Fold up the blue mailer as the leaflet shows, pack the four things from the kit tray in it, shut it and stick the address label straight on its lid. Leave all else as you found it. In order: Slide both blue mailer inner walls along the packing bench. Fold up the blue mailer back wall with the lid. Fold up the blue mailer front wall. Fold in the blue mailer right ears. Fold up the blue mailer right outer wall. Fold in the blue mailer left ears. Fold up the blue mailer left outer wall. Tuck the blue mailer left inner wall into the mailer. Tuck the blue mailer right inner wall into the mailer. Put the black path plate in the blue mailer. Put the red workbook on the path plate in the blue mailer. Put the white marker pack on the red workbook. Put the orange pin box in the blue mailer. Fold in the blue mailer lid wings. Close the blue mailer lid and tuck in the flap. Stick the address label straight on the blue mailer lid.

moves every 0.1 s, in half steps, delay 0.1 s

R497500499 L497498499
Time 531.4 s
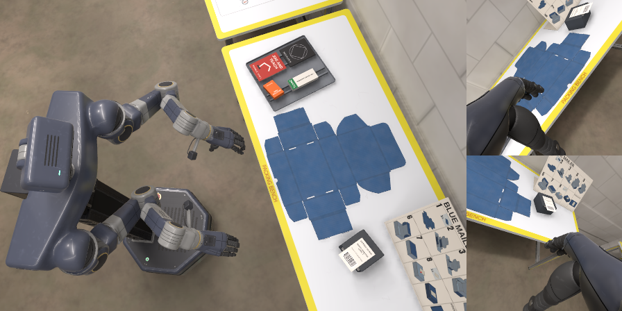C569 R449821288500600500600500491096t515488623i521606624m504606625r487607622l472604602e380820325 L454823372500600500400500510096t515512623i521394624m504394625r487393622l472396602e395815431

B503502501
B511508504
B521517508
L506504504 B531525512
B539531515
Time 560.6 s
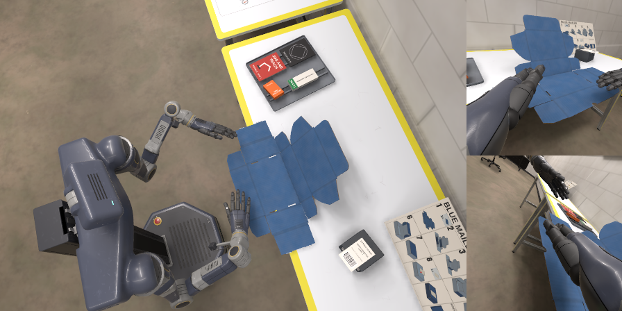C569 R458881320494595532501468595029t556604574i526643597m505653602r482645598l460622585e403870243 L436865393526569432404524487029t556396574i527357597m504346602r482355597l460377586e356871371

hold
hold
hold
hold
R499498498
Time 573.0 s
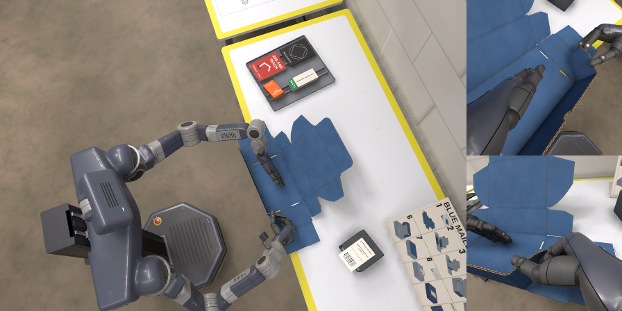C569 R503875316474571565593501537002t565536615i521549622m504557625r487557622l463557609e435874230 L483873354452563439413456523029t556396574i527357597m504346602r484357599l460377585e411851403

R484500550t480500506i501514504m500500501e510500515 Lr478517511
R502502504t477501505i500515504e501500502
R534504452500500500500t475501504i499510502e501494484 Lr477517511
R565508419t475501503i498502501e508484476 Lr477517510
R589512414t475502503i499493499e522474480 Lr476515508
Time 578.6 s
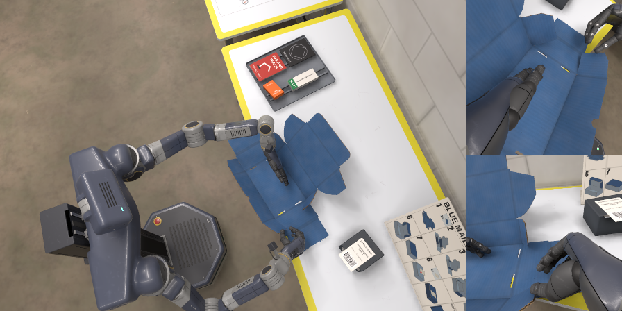C569 R511870300484571569597499524024t514516626i519553625m504557626r486554621l472559609e435871225 L488872358445561443417455531029t556396574i527357597m504346602r485363605l460377585e419844399

R445522442497476462500t502527497 Lr472489480
R452536461498476450500t500519497 Lr472492482
R456540470498476445500t498507498 Lr473498488
R458542474495476445500t498499500
R461542475495476445500 L498520505r477502495
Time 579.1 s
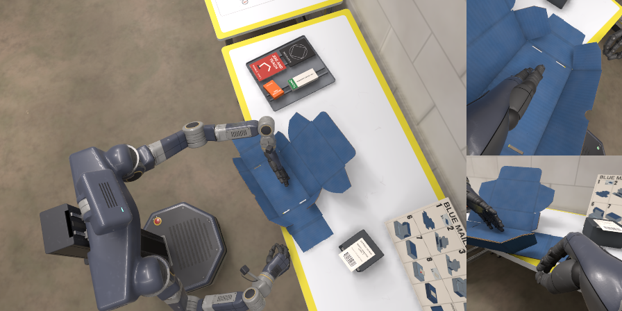C569 R497877286501576565582462543001t515539624i519553625m504557626r486554621l472559610e411883228 L489873357445561444417454532029t556396574i527357597m504346602r479346585l460377585e419844399

R463542474495476445500 Lr479503496
R463542474495476445500 Lr480507504
R463544474495476445500e469516569 Lr481505501
R463544474496478446500e483510560 Lr481507504
R472530485498484465500e493504530 Lr482508506
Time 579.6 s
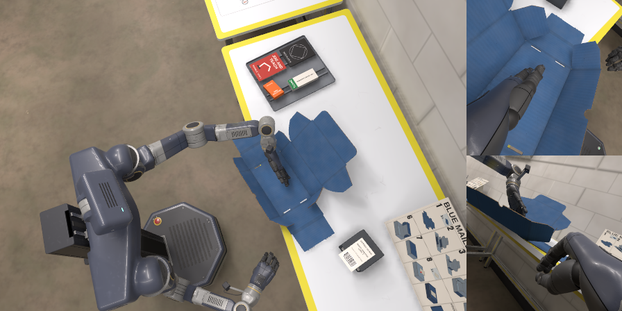C569 R487888278528571565540430559003t514537624i519553625m504557626r486554621l472559610e396890248 L489873358445562444417455532029t556396574i527357597m504346602r478347585l460377585e420843398

R490512494498492487500 Lr483509508
Lr484510509
Lr485510509
Lr485510509
Lr486511509
R498500501 Lr486511510
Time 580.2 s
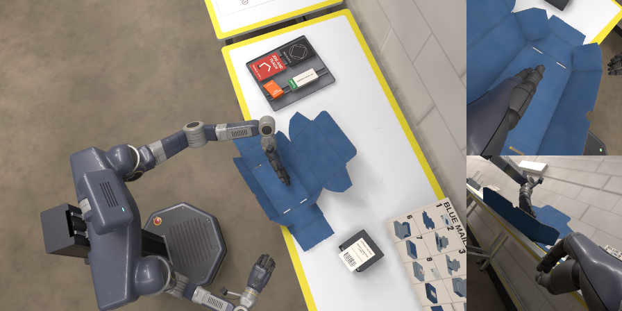C569 R485890277532568566529427561003t514537624i519552625m504557626r486554621l472559610e395891252 L490873358446563444416456531029t556396574i527357597m504346602r479350590l460377585e420843399

R496500500 Lr487512510
Lr487512510
Lr488513511
Lr488512511
Lr488513512
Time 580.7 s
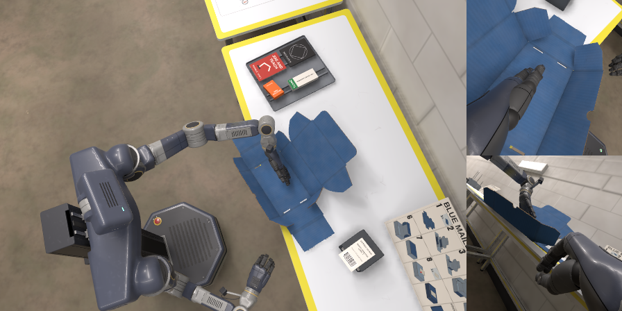C569 R485890277532568566529427561003t514537624i519552625m504557626r486554621l472559610e395891252 L490873358446563443416455531029t556396574i527357597m504346602r480349588l460377585e419843399

Rt501502500i501507501m500507499r501508500l501508500 Lr488514514
Rr502508500l500514501 Lr488515515
Ri500511502m500512503r501514504l500514501 Lr488516516
Ri500516503m500515504r502515503l502514499 Lr488517517
Ri501516502m500515504r501515503l502514498 Lr488517517
Ri501516501m500516502r501516501l501514498 Lr489518518
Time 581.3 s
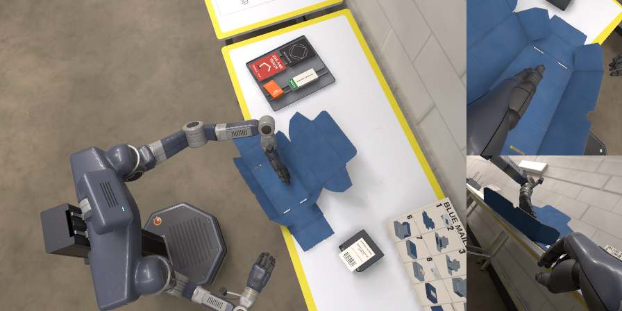C569 R485890277532568566530427561014t515539624i520566628m504571628r487569624l473576610e395891252 L490873358447563443416455530029t556396574i527357597m504346602r481349589l460377585e419843399

Ri501516500m500516501r500516501l499513497 Lr489519519
Ri501516499m500516500r499516500l498513496 Lr489519519
Ri501512498m500516499r499516498l497512495 Lr489520519
Ri501508498m500516498r499516497l497512495 Lr489520519
Ri500507499m500516497r499516496l497511494 Lr489520520
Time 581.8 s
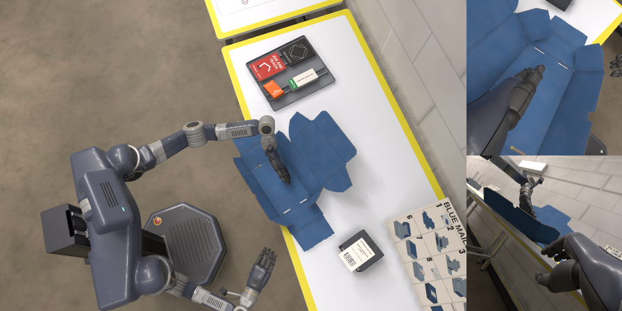C569 R485890277532568566530427561039t515539624i521590628m504597630r487595625l472598605e395891252 L490873358447563443415456530029t556396574i527357597m504346602r482350591l460377585e419843399

Rm500516496r499515495l497510493 Lr489521520
Ri500507498m500516495r499515494l499505497 Lr490522521
Ri501509497m500516494r499515493l499504497 L485506496500504518500r490525522
Ri501511497m500514493r499513493l499504497 L489472496503512510500r490525521
Ri501513495m500510494r499508495l498505495 L500450496507520496500
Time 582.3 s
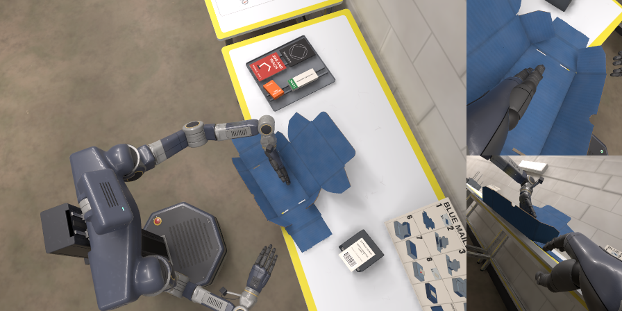C569 R485890277532568566529427561057t515539624i522600626m504623623r486620617l468610598e395891252 L490872359447563444416456530029t556396574i527357597m504346602r482356599l460377585e419843399

Ri501512495 L515456495512530479500r499500500
R497498499i501511495 L523476497516538465500r504484488
Ri501512494l499503497 L526492498517540458500r505482485e517472489
Ri501509494l499504497 L527498500516540456500r507488489
Ri500506496 L525500501516542456500r506494494
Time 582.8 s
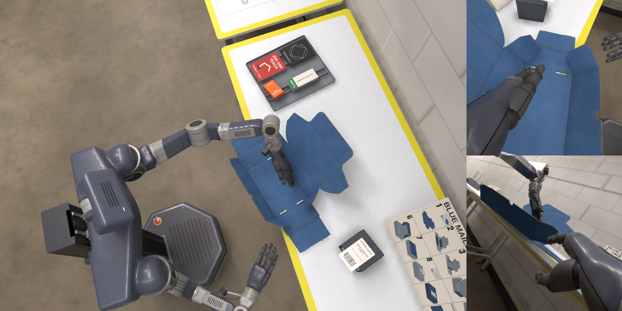C569 R485890277532568566530427561073t515539624i524621617m504633617r485628612l467613596e395891252 L496865359454584472419474553029t556396574i527357597m504346602r477359601l460377585e425834396

Rt500501500i500506496l499502498 L525502501516542456500
Rt500502499 L525506501516540456500
Rt500501499 L527516500516538456500
Rt500499500 L530534498514536460500
Rt500499500 L528540497511528468500
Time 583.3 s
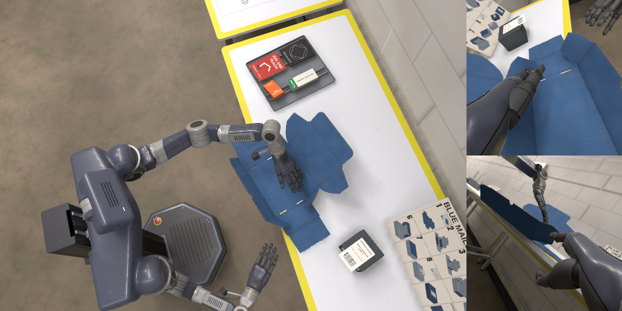C569 R485890277532568566530427561075t515540624i524627613m504633617r485628612l466616594e395891252 L504868360484599496436493577029t556396574i527357597m504346602r482355598l460377585e425835395

Rt500499500 L514524497505514484500
Rt500499500
hold
Rt500499500
Rt500499500 L496500502
Rt499499500 Lt509504500i499503503m500504504r501503503l501502502
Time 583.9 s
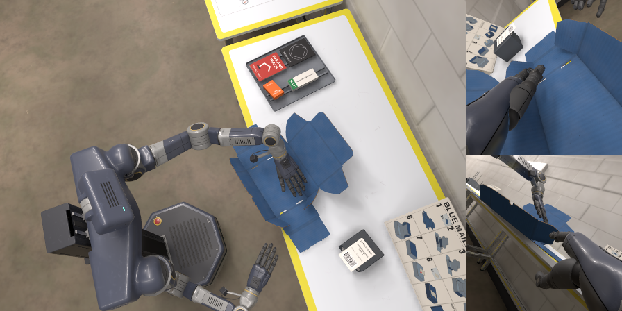C569 R485890277532568566530427561077t515538624i524628613m504633617r485628612l466616594e395891252 L509873360498600502447497584029t556396574i527357597m504346602r482355598l460377585e425838394

Lt512509504i498505506m500512512r502512511l503504505
Lt511509504i497504505m499513512r503512511l504503504
Lt510508502i497511510m499513511r503513510l503503504
Lt512507497i498512510m499514510r502514509l501504504
Lt514509496i498513510m500515509r501514508l501504504
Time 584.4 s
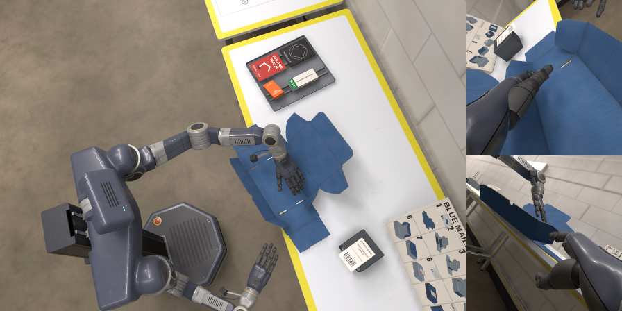C569 R485891277532568566530427561078t514537624i524628613m504633617r485628612l466616594e395891252 L509873360498600502446497584028t568405578i524363604m504360615r485368610l464380590e425838394

Rt500499500 Lt515513499i499511508m500515508r501514507l501505504
Lt514519506i499511507m500511505r501515506l501504504
Lt511523511i499512506m500508503r501513504l501504504
Lt506524513i499513506m500505501r501509502l501504504
Lt502523513i499512505m500504500r500507501l501506505
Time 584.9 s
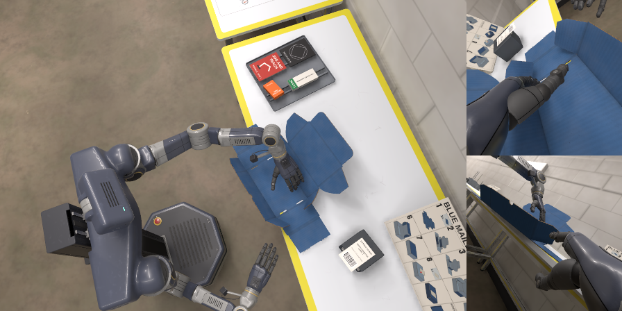C569 R485891277532568566530427561079t514537624i524628613m504633617r485628612l466616594e395891252 L509873360498600502446497584030t590427581i522384619m504381626r487392621l465387596e425838394

Lt502523510i500511504m500504500r500506500l501508505
Lt502524507i500510503m500505500l501508505
L497500499t501523505m500506500
L488524495t501521503m500506500l500505503e492512506
L479556490t501520501m500506500l500504502
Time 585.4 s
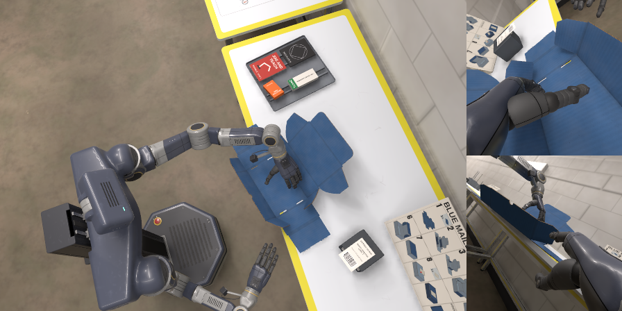C569 R485891277532568566530427561079t514536624i524628613m504633617r485628612l466616594e395891252 L509873360498600502446497584054t593464597i521401625m504389627r487401621l467398603e425838394

L481560494t500520500m500506500
L490544498t498518500m500505499
L496524500t497517500m500505499
L496522502504502503500t497511501m501508500
L499520498504508504500t497506501m502513500
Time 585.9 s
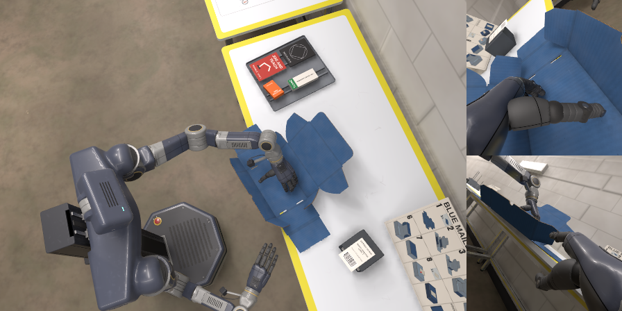C569 R485890277532568566529427561079t514536624i524628613m504633617r485628612l466616594e395891252 L506883358500600500446500584080t592494598i521402625m503396624r487401621l467402605e421845396

L500518496504514504500t496503503m502515501
L501518493505518506500t493503505i499498500l501501500
L499518489507518505500t488504508i500498500m501510502l501502501
L498518487507518505500t485504509i501497500m501505503l501503502
L498518487507520505500t484503509i503495500m501500503l501503502
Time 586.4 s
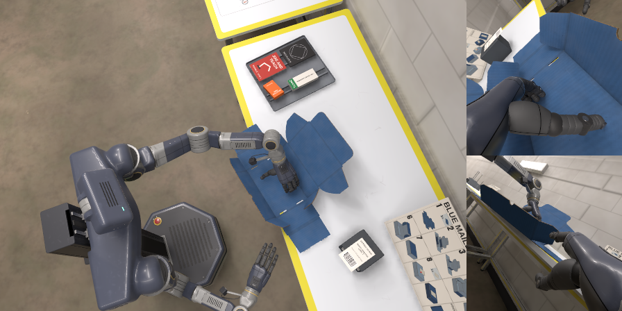C569 R485891277532568566529427561079t514536624i524628613m504633617r485628612l466616594e395891252 L508883357501600500456501590081t583502605i520404626m504409624r487401621l467403606e424842392

L496518488505520506500t484502508m502493502l500499500
L495520489505518506500t483502508i500500499m503485500
L496520491504514504500t483501507i499498499m504485500l500497498
Lt482501506i498496498m504485500
Lt483500504i498500499m503485500l500499499
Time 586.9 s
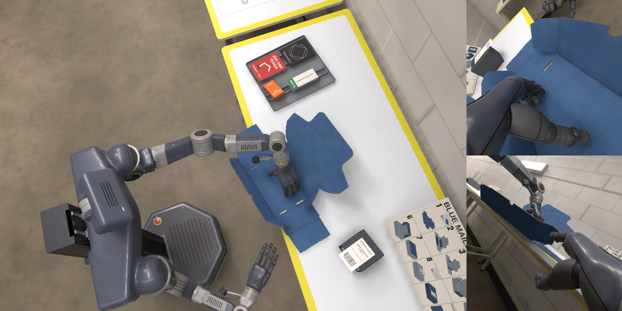C569 R485890277532568566529427561079t514536624i524628613m504633617r485628612l466616594e395891252 L509884354502600500470500595086t556506619i522399625m505412623r487401621l468403606e428838387

Lt482500503m500485499
Rt501504500i500496502m500495503r501497502l502498502 Lt482500502i499506501m498485499
Rt500496501i498490506m500485507r502486508l504496503 Lt479498502i501510502m496488500
Rt500494501i498486508m499485507r501486507l501496504 Lt476495502i503510503m494497502
Rt499493501i500486507m499484506r499485507l498488508 L496516500t473492500i505508503m498503503
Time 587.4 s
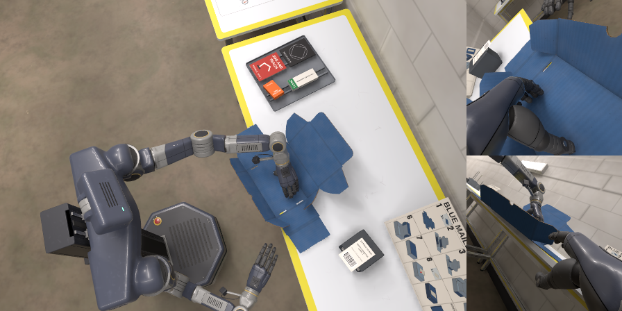C569 R485890277532568566530427561072t515537624i523623615m504627621r486623615l468614595e395891252 L509884354501600500471500596096t529508623i519399624m504395622r487401621l469406607e429838386

Ri502485506m498484504r497484505l495487508 Lt473489499i507507503m501505503
Rt500499500i502485505m499484504r497484504l496487507 Lt478490497i507507502m504509503
Rt501503500i501485504m499484502r499484503l497486506 L492518502506502504500t496497500i506507501m505511503
Rt501505499i500485503m500484501r500484502l498486505 Lt514505502i503504500m506512502
Rt501506498i499484502m500484500r501484501l500486504 Lt519508502i498500499m506513501
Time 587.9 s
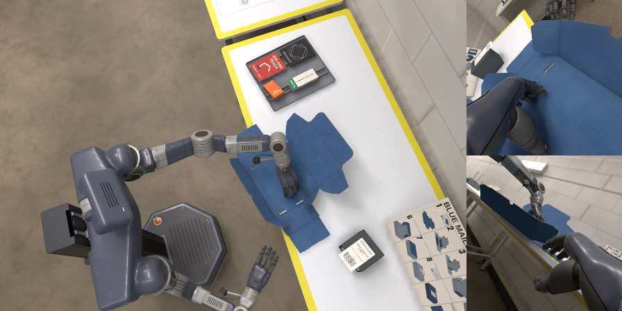C569 R485891277532568566530427561053t514532625i524598626m502600629r483597624l463596606e395891252 L510883353502600499470501595081t494497622i525404627m503398625r487401621l469406607e429838386

Rt500504499i499485501m501485500r502485500l503487503 Lt514506501i493497498m504514501
Rt500501500i499486500m501487499r502485499l504488502 Lt508503500i493494498m502513501
Ri499488500m501487499r502485498l505488501 Lt511503499i493495499m499512501
Ri499489500m500488499r502486498l505488500 Lt511503499i499499500m496510502
Ri499489499m500489499r501488498l505488499 Lt509502499i502501501m495508503
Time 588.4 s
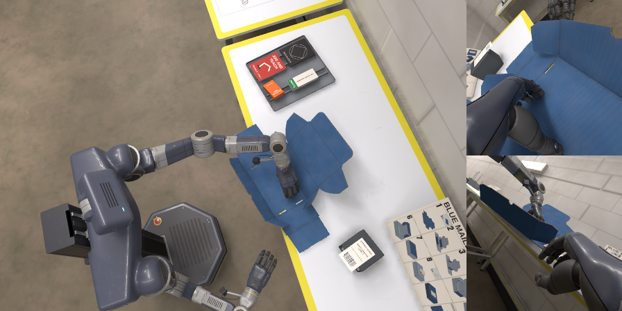C569 R485890277532568566530427561022t515537624i522573628m503575628r486569624l467572611e395891252 L509883353502600499471501596089t518506624i518400625m506403625r487401621l469405607e429838386

Ri499488498m501489499r501491498l504491499 Lt502500500m494506503
Ri499489498m501489498l502494498 Lt495498501m494505503
R502500504m501491498l501497499 Lt492498501i501501500m496503503
Rr500499500 Lm498502502
Lm500500501
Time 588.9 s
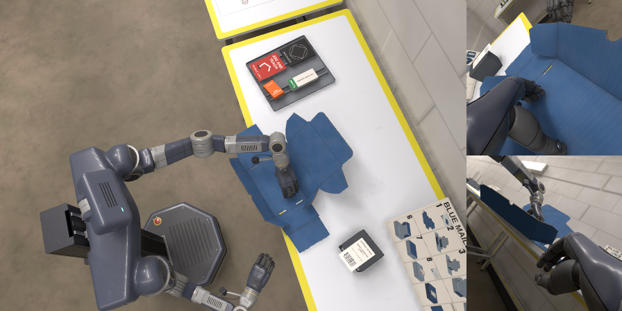C569 R485890277532568566529427561006t515537624i521558626m504559626r487558622l472560609e395891252 L508883353501600499472501596089t518506624i521401625m502403626r487401621l469405607e429838386

Lm501500500
Lt499500500m502500499
R504496503500502509500 Lm502500499
R514486511498506532500 Lt498500499m502501500
R524480517495510549500 Lt497500499m501502502
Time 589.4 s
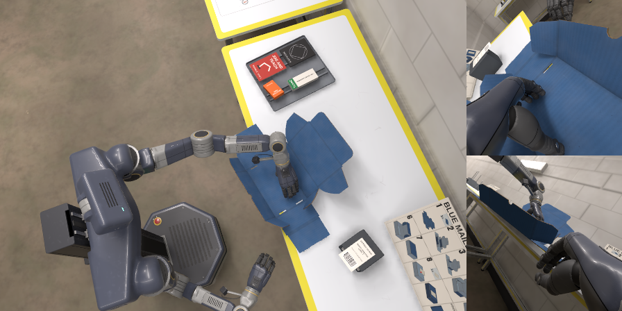C569 R485890278530569566532428561005t515537624i521557625m504557625r487558622l472560609e395891251 L509883353501600500471501596089t516505625i521402625m505400624r487401621l468405607e429838386

R525480519496512555500 Lt496500499i499500500m500503503
R525482519497512557500 Lt496500500i498501501m499506504
R528480520496512555500 L496518504t499500501m498507504
R528480520496512555500 Lt502500501i500501500m497507504
R526482521496512555500e564466444 Lm496506503
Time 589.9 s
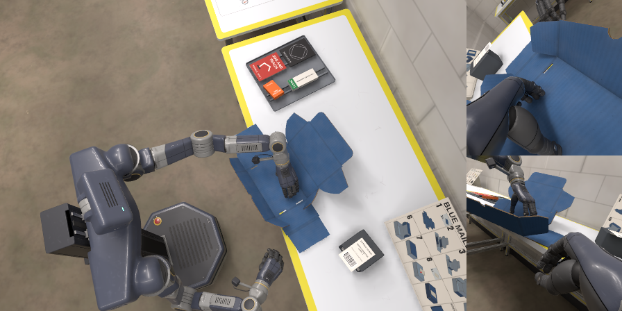C569 R492885283494579561572461558005t515537624i521557625m504557625r487558622l472560609e410885233 L509883353502600499471501596089t512506624i520402626m505402626r487401621l468405607e429838386

R522484527496512555500e565464455 Li501499499m496505502
R511486541497512553500e559470475 Lt501500500m496504500
R508484556498510541500e554476491 Lm497503499
R516478568499506521500e552478501 Lm498501498
R532474574 Lm499501499
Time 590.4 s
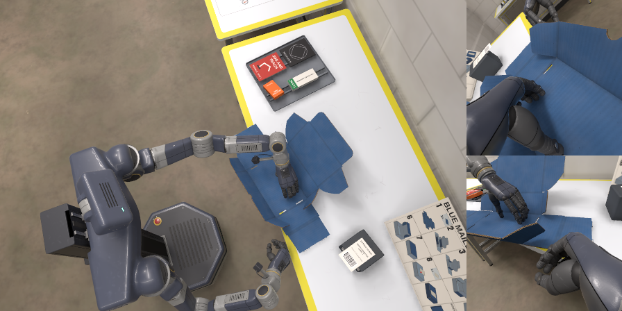C569 R495880292466571561586498551005t515537624i521557625m504557625r487558622l472560609e423878226 L509883353501600499472501596088t514505625i521401625m503402625r487401621l468405607e429838386

R555476567 Lt502499499m500501501
R567482563 Li500501501m501501503
R557488570 Lt503498499m501505504
R531494581 Lt502500500i499503501m501507504
R494498588e523492529 Lt499501501i499503501m500507504
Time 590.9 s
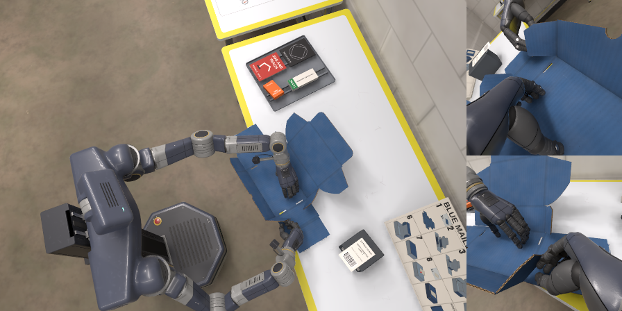C569 R509875311464571561586500551005t515537624i521557625m504557625r487558622l472560609e442869231 L509883353501600500472501596088t516504624i521401626m505401624r487401621l468404607e429838386

R473500576 Li500501500m499506503
R479500539i500501500 Li500499499m497506503
R492502511t501499500 Lm496505502
R498502501t502499501 Lm496505501
Rt502498501 Lm497504499
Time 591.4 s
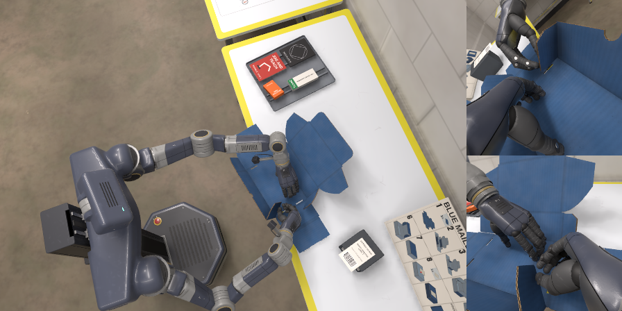C569 R506875326465571561586499550005t514537624i521557625m504557625r487558622l472560609e445868236 L509883353502600499472501596088t515505625i521403625m504402626r487401621l468404607e429838386

Rt502497501 Lm497503498
Lm498502499
R513500489t501497501 Lt499500500m499502500
R544500458t499497501 Lt499499499i501499500m500502502
R568500431t498499500 Lt499500499i501500501m501503503
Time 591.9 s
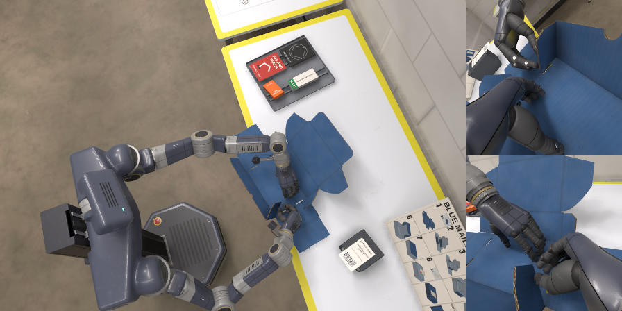C569 R509875324465571561586499550007t516535625i521557625m504557625r487558622l472560609e446867235 L509883353501600500472500596088t515505625i521401625m503401623r487401621l468404607e429838386

R577496422t498501499 Lt499499499i501502501m502506504
R574494432491498500500t499502499 Lt499501499
R559490453471494496500e555428498 Lt500501500i499502501m501507504
R545486473455488491500t500501500e558414505 Li499500500m500506503
R531488487447486488500 Lt501500501i499499499m499505503
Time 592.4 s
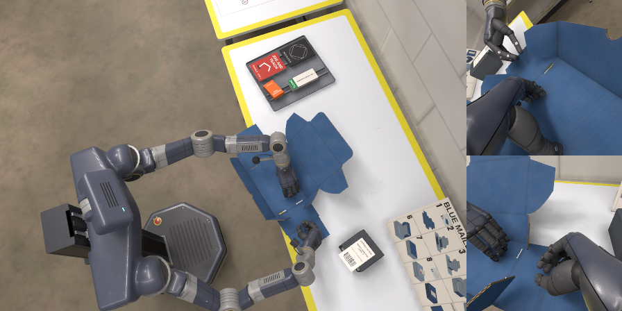C569 R527874307464576554585504552006t514536624i521557625m504557625r487558622l472560609e455856234 L509883353502600499471501596087t514505623i522403626m505402626r487401621l468404607e429838386

R521490497444484490500 Lm497503501
R516492501444484490500
R517494503446486489500 Lm496502499
R515496504446486489500 Lm497501499
R511496504453486490500 Lm497501499
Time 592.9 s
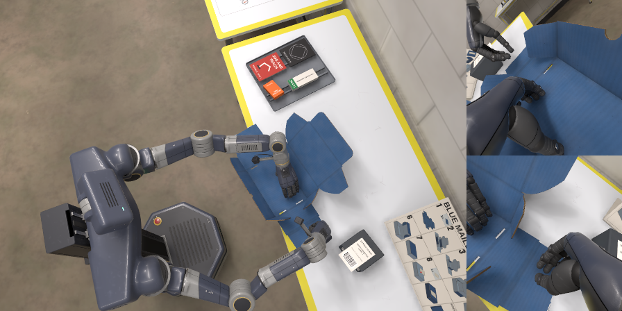C569 R533872303468595503578525557006t515536625i521557625m504557625r487558622l472560609e467835243 L509883353501600499472501596088t515505624i521402625m504402625r487401621l468404607e428838386

R505496502475492494500 Lm498501501
Lm499501502
Li501500501m500504503
Lt500501500i501501501m501507504
Rt500503500i500507500m500507499r501508499l501509500
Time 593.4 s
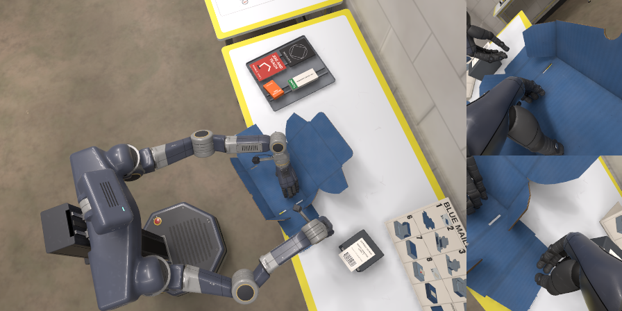C569 R535871302472594480576534555006t515536625i521557625m504557625r487558622l472560609e470829250 L509883353501600500472500596088t515505624i521401625m503401624r487401621l468403607e429838386

Ri499507500r501509500l500514501 Lt500501500m501507504
Ri499515503m500512503r501515503l500514501 Lm500505503
Ri500515502m500515504r500515503l502514499 Lt500499500
Ri501515501m500515504r500515502l502514498 Lt500499500i499500499m499504501
Ri501516500m500516502r499515501l501514497 Lm498503500
